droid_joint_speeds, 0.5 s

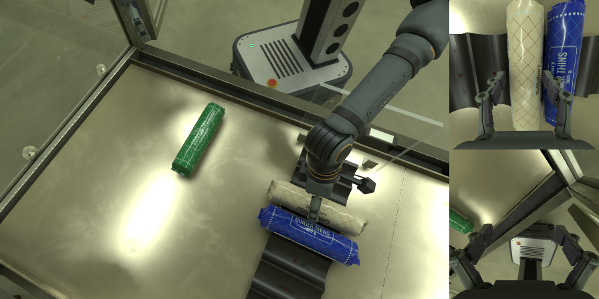R joints 60 -22 12 -3 -79 20, 580 42 166, -11 11 -99, -1 -99 -11, 106. L joints -9 51 61 39 -62 -59, 305 659 54, -7 30 -95, 69 70 17, 68. Torso joints 514. Camera 566 730 698, -13 -41 -90, -94 34 -1

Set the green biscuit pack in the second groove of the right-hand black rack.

[0.01, 0.00, -0.03, 0.01, 0.01, 0.00, 0.00, -0.38, 0.40, 0.59, 0.34, -0.10, 0.15, 0.36, 0.000]
